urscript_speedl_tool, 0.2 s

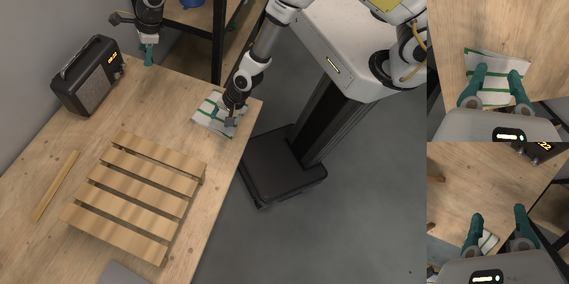R -186 576 601, -25 97 -9, -34 0 94, 54. L 45 711 463, -32 95 -6, -86 -26 45, 37. Camera 771, 3 88 47, 100 -3 0

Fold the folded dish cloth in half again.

speedl(in_tool([-0.001, 0.003, 0.000, 0.00, 0.00, 0.00]), a=5) # right
rq_move(64) # right
speedl(in_tool([-0.025, 0.112, -0.004, 0.39, 0.52, 0.27]), a=5) # left
rq_move(125) # left
